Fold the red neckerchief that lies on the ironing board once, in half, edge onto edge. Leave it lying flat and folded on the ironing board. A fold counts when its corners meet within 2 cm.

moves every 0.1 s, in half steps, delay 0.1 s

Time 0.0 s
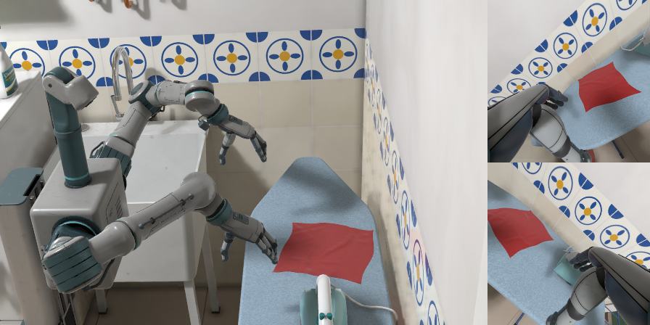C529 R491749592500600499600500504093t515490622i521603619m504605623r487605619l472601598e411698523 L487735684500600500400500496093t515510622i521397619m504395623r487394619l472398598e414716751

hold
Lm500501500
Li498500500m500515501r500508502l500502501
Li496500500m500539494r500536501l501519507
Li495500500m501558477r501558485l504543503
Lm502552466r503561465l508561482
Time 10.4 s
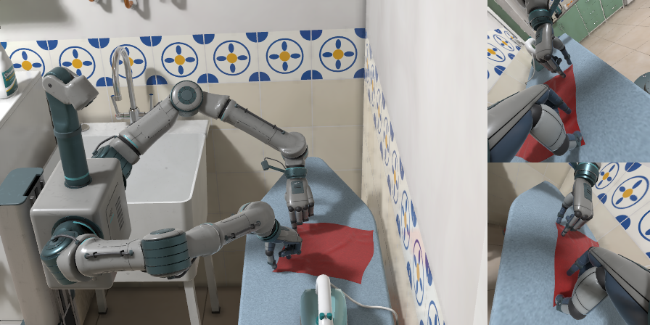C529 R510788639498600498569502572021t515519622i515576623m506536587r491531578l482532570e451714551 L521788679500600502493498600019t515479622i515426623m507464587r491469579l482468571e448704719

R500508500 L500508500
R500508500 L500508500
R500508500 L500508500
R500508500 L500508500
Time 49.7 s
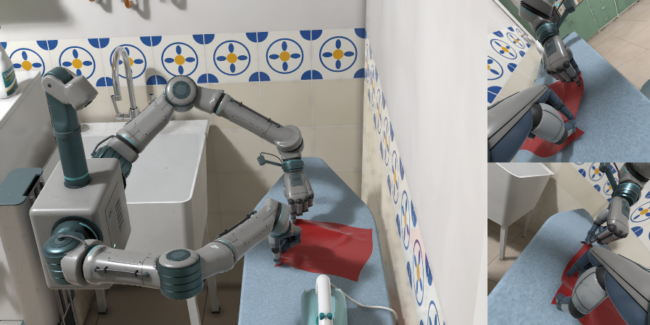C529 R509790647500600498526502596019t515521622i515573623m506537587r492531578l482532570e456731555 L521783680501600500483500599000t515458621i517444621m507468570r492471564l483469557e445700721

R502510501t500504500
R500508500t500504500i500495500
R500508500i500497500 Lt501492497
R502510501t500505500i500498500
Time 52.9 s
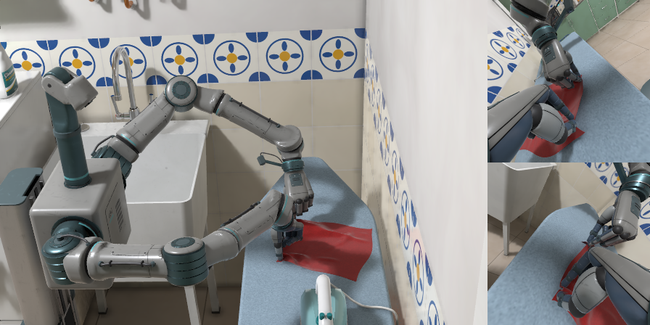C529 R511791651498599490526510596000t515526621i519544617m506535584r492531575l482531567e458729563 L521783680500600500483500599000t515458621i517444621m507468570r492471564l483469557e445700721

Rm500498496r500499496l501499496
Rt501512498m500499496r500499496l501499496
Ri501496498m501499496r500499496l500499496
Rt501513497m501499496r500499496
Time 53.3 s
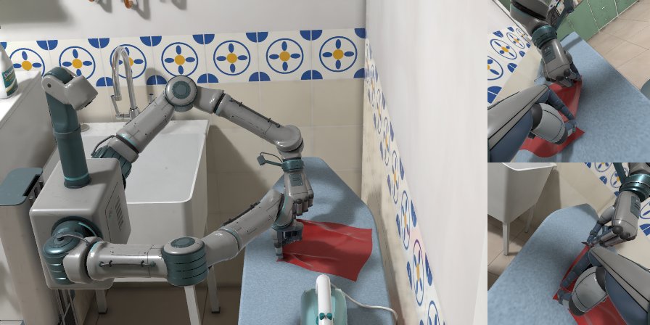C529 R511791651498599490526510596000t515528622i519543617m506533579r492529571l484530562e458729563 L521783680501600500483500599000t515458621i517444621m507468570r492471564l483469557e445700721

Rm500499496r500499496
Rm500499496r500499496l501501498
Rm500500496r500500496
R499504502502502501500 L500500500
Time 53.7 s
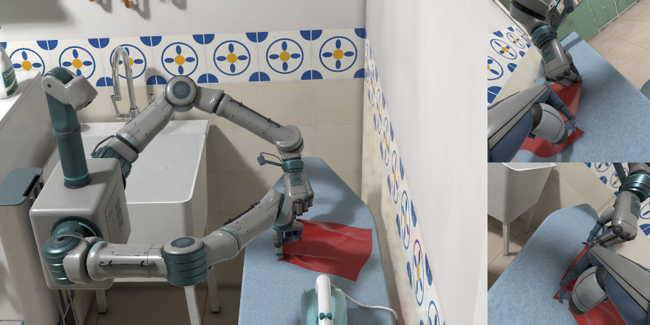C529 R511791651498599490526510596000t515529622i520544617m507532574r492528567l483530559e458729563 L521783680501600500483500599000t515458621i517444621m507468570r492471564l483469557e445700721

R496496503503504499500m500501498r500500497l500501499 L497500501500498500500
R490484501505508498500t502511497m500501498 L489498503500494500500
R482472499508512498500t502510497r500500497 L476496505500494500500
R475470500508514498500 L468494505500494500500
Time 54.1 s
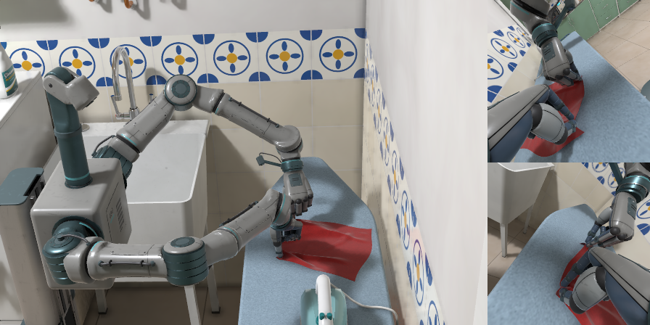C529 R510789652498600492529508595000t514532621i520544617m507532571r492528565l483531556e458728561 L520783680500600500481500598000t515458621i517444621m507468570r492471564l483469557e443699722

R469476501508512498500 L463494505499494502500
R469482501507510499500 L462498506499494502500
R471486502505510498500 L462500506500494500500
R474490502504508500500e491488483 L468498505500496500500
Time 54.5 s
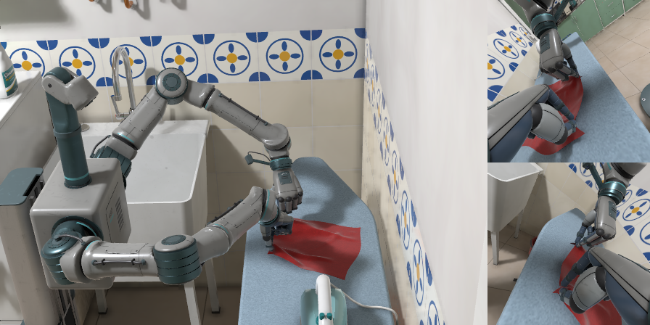C529 R504784652499600498538502592000t514533621i520544617m507533570r492528564l483531556e455722555 L512782681500600500477500597000t515458621i517444621m507468570r492471564l483469557e437696726

R478494502503504499500e493496487 L475498504
R488498500502502501500 L485500503
hold
R500500500500500500500
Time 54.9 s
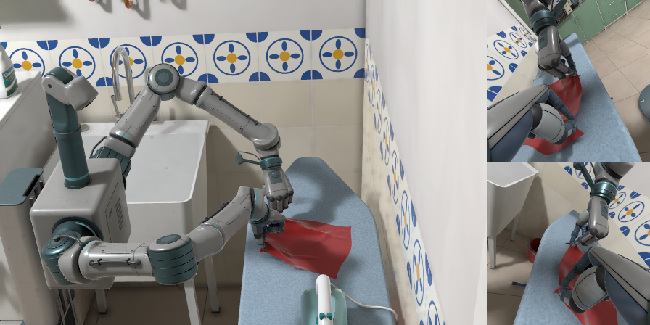C529 R499782653500600500542500591000t514533621i520544617m507533570r492528564l483531556e453720552 L507782682500600500475500597000t515458621i517444621m507468570r492471564l483469557e432694728

hold
R500500500
L498500499500498500500
hold
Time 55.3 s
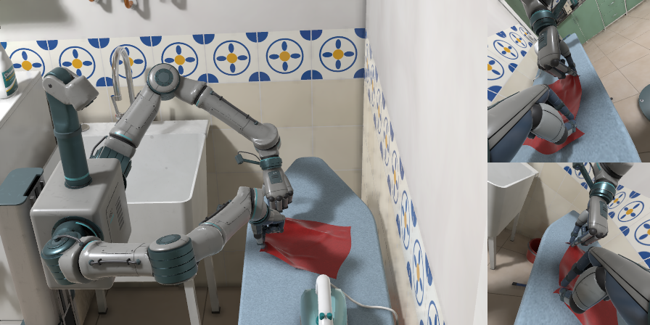C529 R499782652499600501542500591000t514533621i520544617m507533570r492528564l483531556e453720552 L507782682500600500475500597000t515458621i517444621m507468570r492471564l483469557e432694728

hold
L502500501
hold
R504498497500504500500 L504496500500498500500
R512490495502510501500 L511490497499494502500
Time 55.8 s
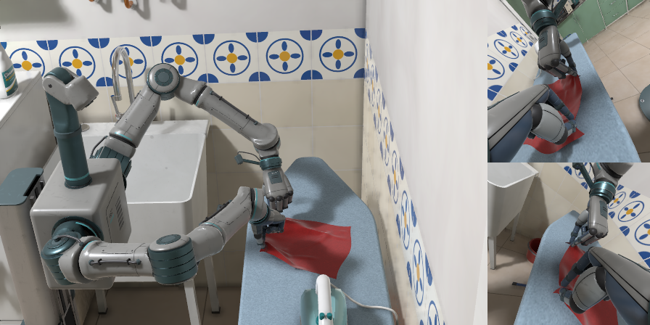C529 R499782652499600501543500590000t514533621i520545617m507533570r492528564l483531556e453720552 L507782682500600500474500596000t515458621i517444621m507468570r492471564l483469557e432693728

R525482491503518502500 L522482494496488503500
R537476486503526502500 L535478490495482502500
R545476484503532502500 L545478489495480502500
R552480481504534505500 L550480489495480504500
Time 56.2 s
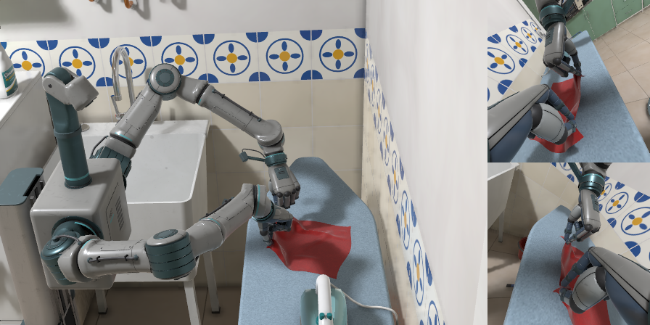C529 R505778650498600503557499582000t514533621i520545617m507533570r492528564l483531556e452717553 L513777680499600497464502593000t515458621i517444621m507468570r492471564l483469557e433693726

R555484480504532505500e501492507 L552486488495478504500
R556490481505532503500e503494511 L556492486495478502500
R557496479505534503500e504494514 L556498486495478502500
R557500479503534502500e505496516 L555502487494478503500
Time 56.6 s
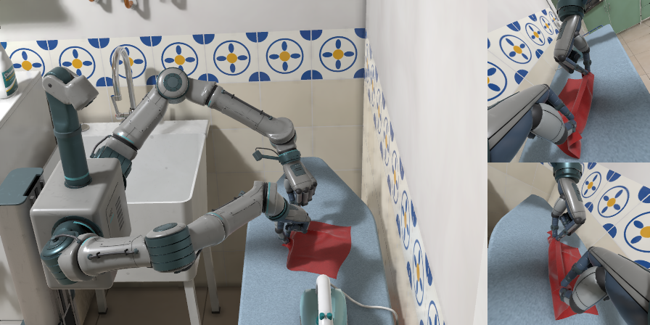C529 R518775646496600507576498565000t514533621i520545617m507533570r492528564l483531556e452714555 L524775677496600492449505586000t515458621i517444621m507468570r492471564l483469557e439694721

R557506479503534502500 L556506486494478503500
R556512478503532502500 L556512486495478502500
R553516479505532503500 L552518488495478502500
R549522482505534503500 L551522487495478502500
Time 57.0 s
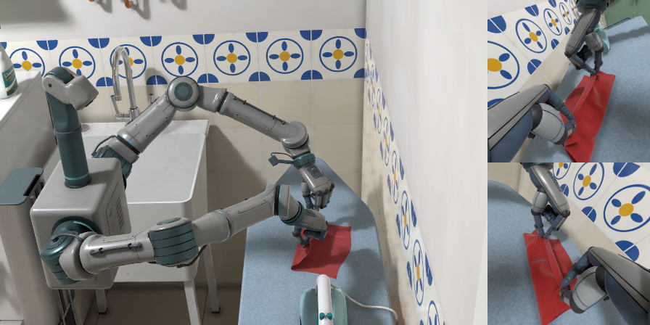C529 R530777642496599511590498544000t514533621i520545617m507533570r492528564l483531556e454713559 L537777674495599487435507576000t515458621i517444621m507468570r492471564l483469557e447698715

R547528481503534502500 L548528488495478502500
R545532481503532502500 L544534490495478502500
R537532486503528502500 L537534491495482502500
R528530491502518501500e507520516 L526530494497488501500
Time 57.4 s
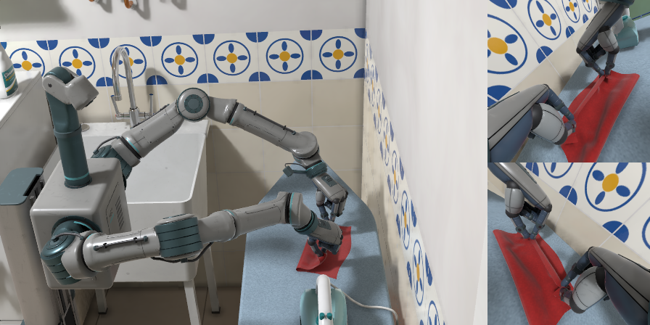C529 R539782638497599515597500523000t514533621i520545617m507533570r492528564l483531556e456715565 L546782671495598482425508566000t515458620i517444621m507468570r492471564l483469556e454704710

R517522494500508500500 L516520495
R506510497 L506508497
hold
hold
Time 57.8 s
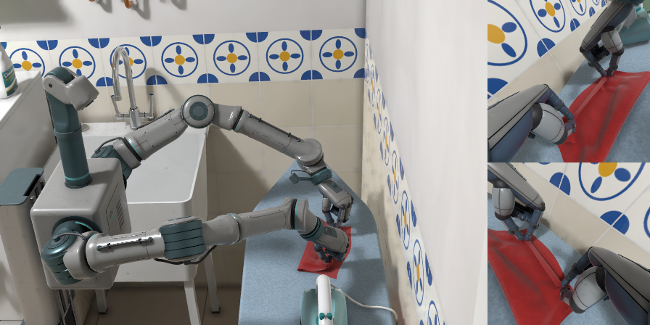C529 R544787637497599517599500515000t514533621i520545617m507533570r492528564l483531556e457718568 L550787670495598481421508561000t515458620i517444621m507468570r492471564l483469556e457709707

hold
Rl500500501 L502500501
Rt502504499i498501501m500500504r499500502l500500502 Lt501499499i500503499m500500503r499500502l500500502
R500498500t501494501i496518505m500501511r499502509l500500506 Lt501512501i499491501m500498511r499499509l500500509
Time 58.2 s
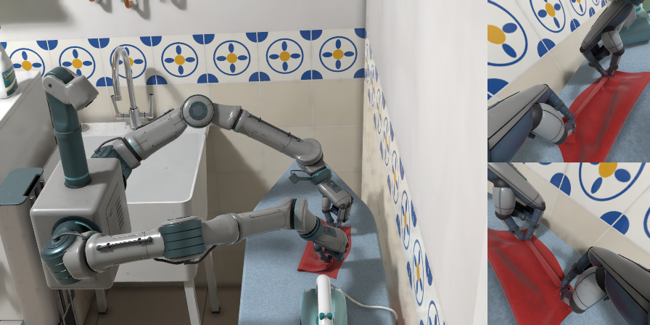C529 R544787637498599516599500515000t514533621i520545618m507533570r492528564l483531556e457718568 L550787670495598481422508561000t515458620i517444621m507468570r492471564l483469557e457709707

Rt502487501i497528505m500502510r499501508l500500509 Lt500520502i498483502m500498510r499499508l500499512
Rt501486501i497528504m499502511l499501512 Lt500520502i499483502m499496513r500499505l500499507
Ri498516501m499503508r500501503 Lr500499503
Rr500501503 Lt500505500i500496500m500499505r500499503l500499502
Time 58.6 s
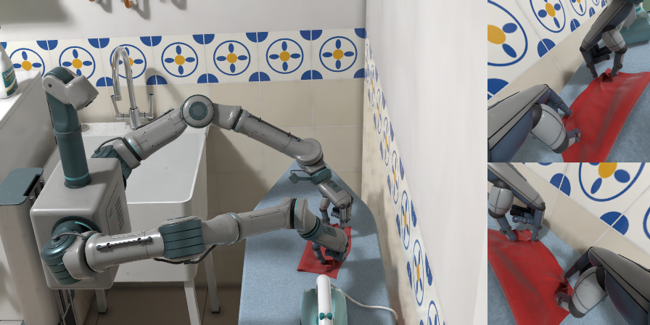C529 R544786637498599516599500515014t515523622i516570623m507534581r491529572l482531564e457718568 L550786670495598481422508561011t515474622i515430623m507466581r491470573l482469566e457709707

Rr500501503 Lm500499502
Rr500501503l501501502 Lr500499503l500499502
Ll500499502
Ll500500503
L500498500
hold
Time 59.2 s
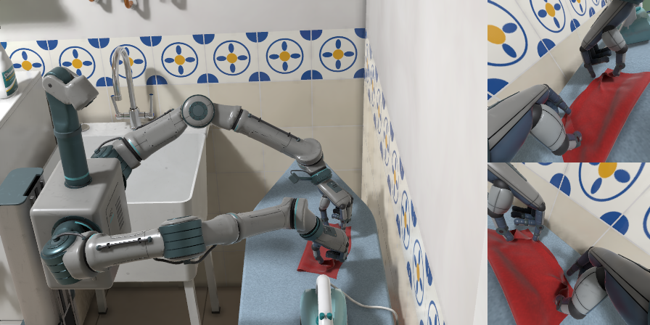C529 R544786637498599516599500515022t515519622i515576623m506537587r492531578l482532570e457718568 L550786670495598481422508561020t515479622i515426623m506463587r492469577l482467568e457709707

R500498500 L500498500
L500498500
R500498500
R500496500501500498500 L500498500
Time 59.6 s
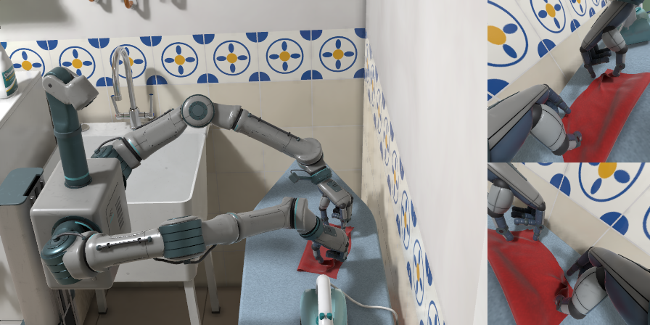C529 R544786637498599516599500515022t515519622i515576623m506537587r492531578l482532570e457718568 L550786670495598481422508561020t515479622i515426623m506463587r492469578l482468570e457708707

R497490501502500492500 L497492501497500496500
R492484502503500486500 L492484502493500492500
R485482506504500481500 L486484504492500489500
R479484509505498480500 L480486503492500489500
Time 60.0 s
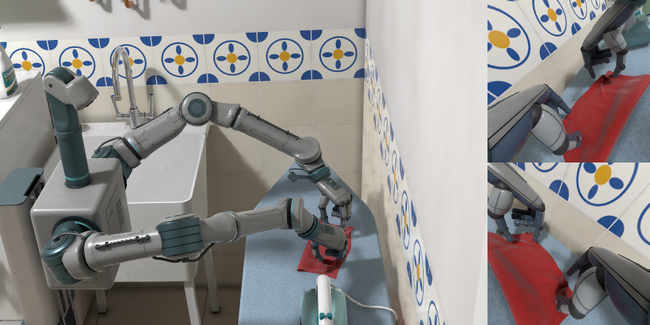C529 R543784637503598518599494515022t515519622i515576623m506537587r492531578l482532570e456715566 L549784670498598479422512561020t515479622i515426623m506463587r492469578l482468570e455707710

R476490510504498481500 L478490502493500492500
R479494509503500486500 L481492501495500493500
R488498505502500492500 L488496500
R496500503
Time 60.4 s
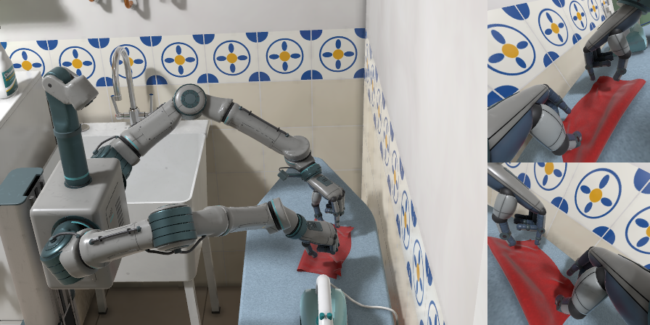C529 R539782639517596520597480515022t515519622i515576623m506537587r492531578l482532570e453708564 L545782671506596474423521560020t515479622i515426623m506463587r492469578l482468570e450705717

hold
hold
hold
R508494490497502501500 L512496502
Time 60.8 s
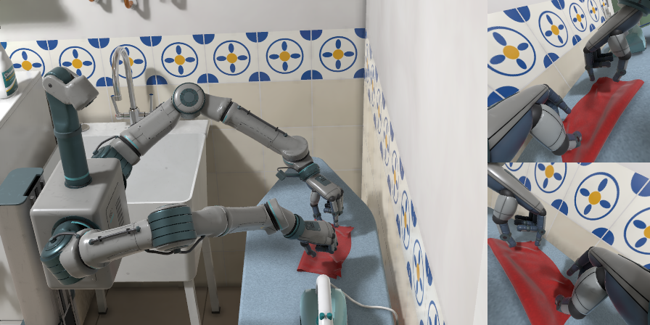C529 R539782639518596521597479515022t515519622i515576623m506537587r492531578l482532570e453708564 L545781671506596474423521560020t515479622i515426623m506463587r492469578l482468570e450705718

R520490477496504500500 L528490507501498498500
R534488464493506501500 L547488510500496496500
R542486453491508500500 L562486512
R547488448489508499500 L568490513499498497500
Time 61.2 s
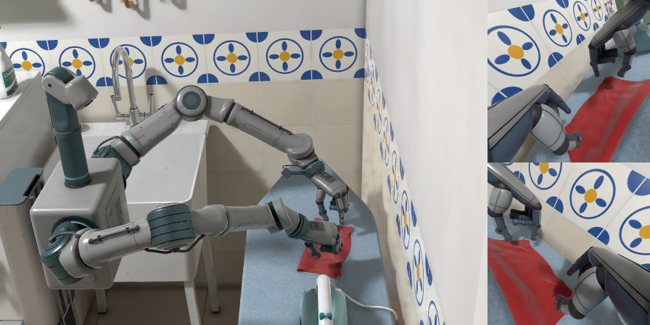C529 R541780636518597518597479514022t515519622i515576623m506537587r492531578l482532570e453707565 L549780672507596474423522560020t515479622i515426623m506463587r492469578l482468570e452707715

R547494448491508500500 L567494512500496496500
R537498459494506499500 L551498510
R526500471496504500500e506516497 L537498507501498498500
R513498484 L519498504501498498500
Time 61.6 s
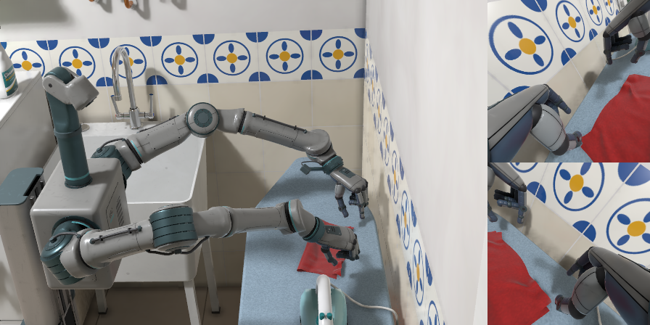C529 R551778625519598511598480509022t515519622i515576623m506537587r492531578l482532570e454709565 L563778674510596474422523558020t515479622i515426623m506463587r492469578l482468570e460717707

R503500495498502499500
R500500500
hold
R501500503 L502502501
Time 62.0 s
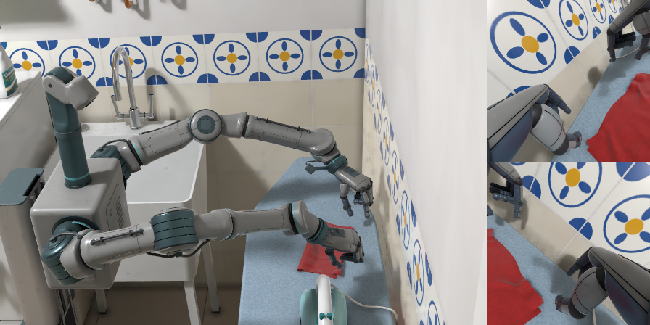C529 R554778622519598509598480508022t515519622i515576623m506537587r492531578l482532570e454710565 L567778675510596475422524557020t515479622i515426623m506463587r492469578l482468570e461720705

R501506510 L502508497
R502514517 L501516489
R502528524 L502528488
R503538527501500498500 L502538488499500497500
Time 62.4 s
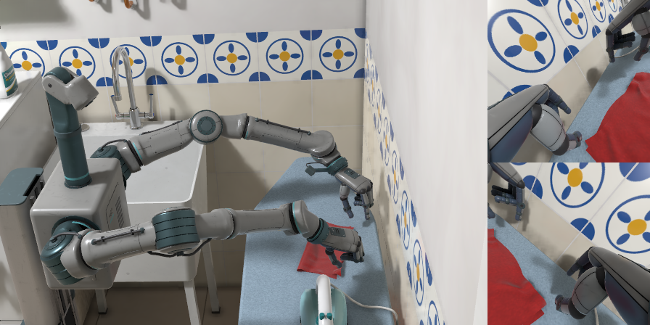C529 R554779624519598508598480508022t515519622i515576623m506537587r492531578l482532570e455711566 L567780674511596475422524557020t515479622i515426623m506463587r492469578l482468570e462720705

R502538517 L502538492
R501528507 L502528497
R499514502 L499514497
L498504499
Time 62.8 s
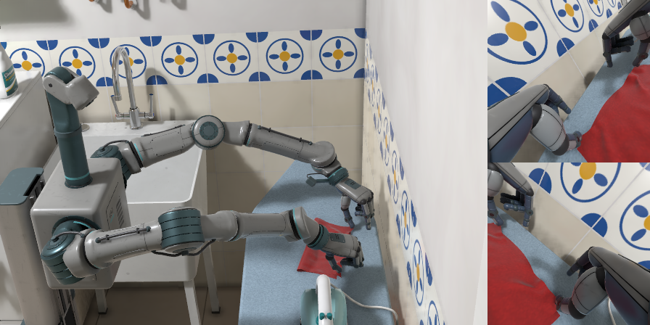C529 R555786627520598509597479508022t515519622i515576623m506537587r492531578l482532570e457714570 L568786673512596474422525557020t515479622i515426623m506463587r492469578l482468570e463724704

R500500500
hold
hold
hold
R500502500 L500502500
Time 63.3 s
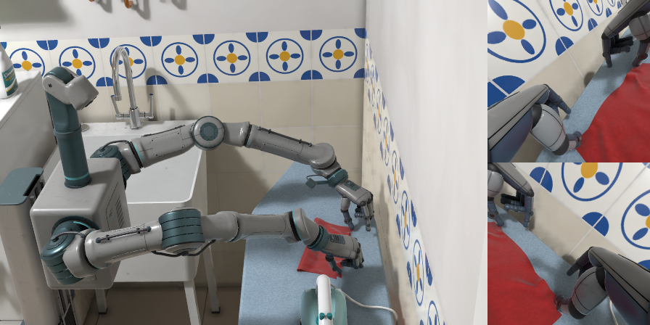C529 R555787628520598509597479508022t515519622i515576623m506537587r492531578l482532570e457714571 L567788672512596474422525557020t515479622i515426623m506463587r492469578l482468570e463725704

hold
R500504500 L500504500
L500504500
R500502500 L500504500
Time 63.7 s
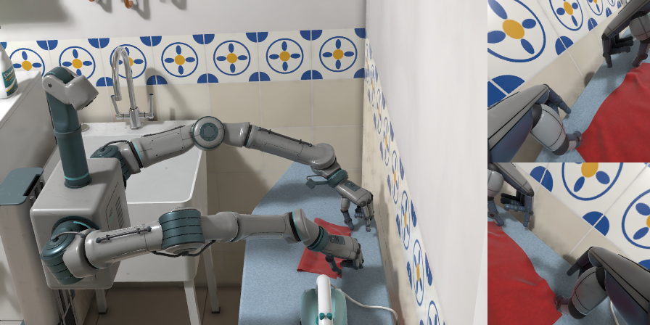C529 R555788628520598509597479508022t515519622i515576623m506537587r492531578l482532570e457715571 L567788672512596474422525557019t515479622i515426623m506463587r492469578l482468570e463725704

R500502500
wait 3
Lt500501500
hold
R500502500
R500504500
hold
hold
R501504498 L500504500
R497504496 L500504504
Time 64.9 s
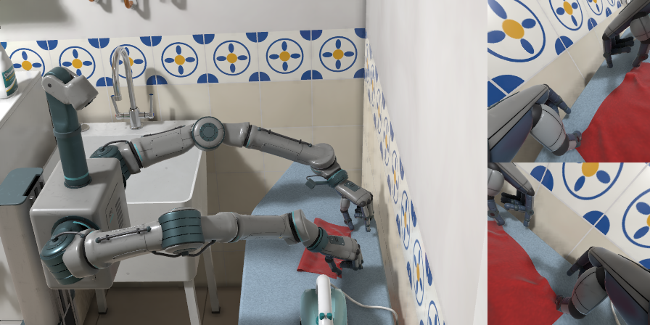C529 R554788628520598509597479508021t515519622i515576623m506537587r492531578l482532570e457715571 L567788672512596475422525557019t515479622i515426623m506463587r492469578l482468570e463725704

R495502493 L499504506t500502500
R495502493 L498504508
R496502495t499498500 L498502508
R498502499t499497500 Lt498505501
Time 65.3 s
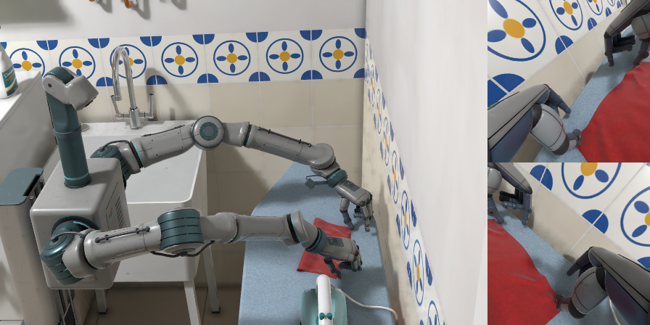C529 R554788626520598509597479508020t516521622i515576623m506537587r492531578l482532570e456714570 L567788673512596474422525557017t516476621i515426623m506463587r492469578l482468570e462725705

Lt498505501
Rt498496501 Lt498505501
Lt498505501
R500492500t498496501 L502492501t498506501
R500474500 L500474500t498506501
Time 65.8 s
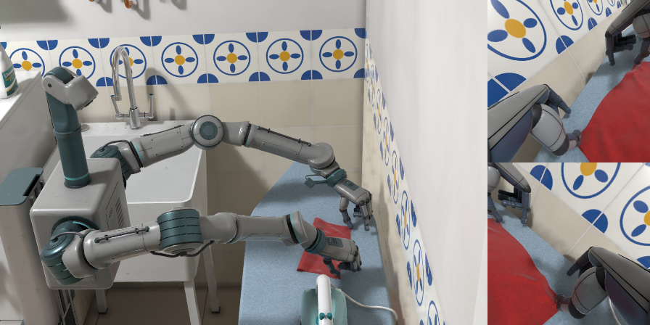C529 R553789626520598509597479508020t515521622i515576623m506537587r492531578l482532570e456714569 L567788674512596474422525557018t516477621i515426623m506463587r492469578l482468570e462725706

R495448502t500498500 L496448500t499503501
R486426501t501501500 L487426502t501498500
R474418502e476456477 L474418506t501497500
R460422503t501502500e472454473 L460422510t501497499
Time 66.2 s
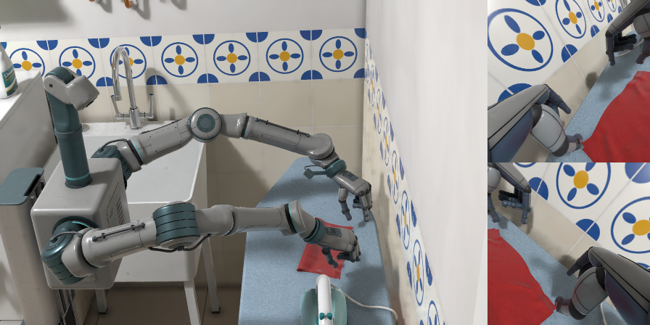C529 R552781626520598509597479508024t514517622i515576623m506537587r492531578l482532570e454708568 L566781674512596474422525557023t514483623i515426623m506463587r492469578l482468570e460717707

R445432504 L447434514
R435444505 L435446519
R425456506 L427456521
R419466505e457458471 L421466522
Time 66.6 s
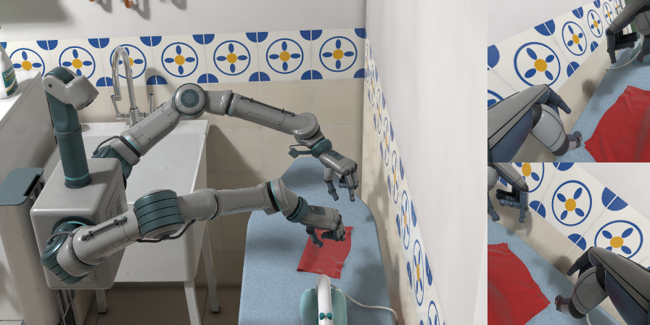C529 R540763627521597509597479508022t515519622i515576623m506537587r492531578l482532570e446696562 L554763677512596475422525557020t515479622i515426623m506463587r492469578l482468570e449702715

R426478505 L428476519
R443486503 L444486514
R467494502 L466494511
R487500502 L488500505
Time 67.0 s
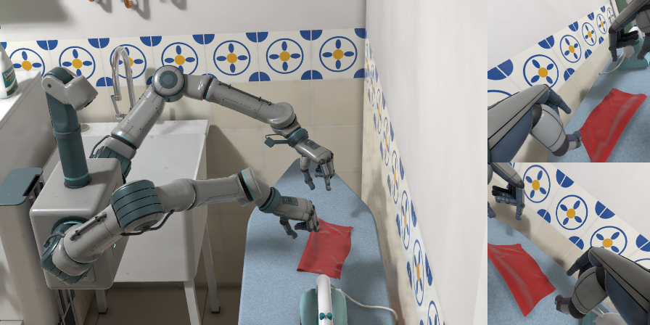C529 R525758628521597509597478508022t515519622i515576623m506537587r492531578l482532570e438688557 L539757681513596474422525557020t515479622i515426623m506463587r492469578l482468570e436693724

hold
hold
hold
hold
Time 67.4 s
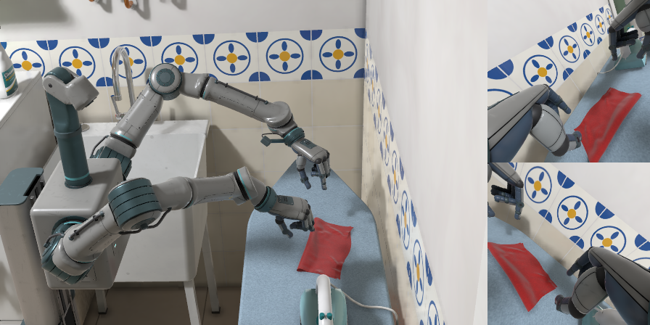C529 R523758628520598509597479508022t515519622i515576623m506537587r492531578l482532570e437688557 L537758682512596475422525557020t515479622i515426623m506463587r492469578l482468570e434692725

hold
L500500500
hold
hold
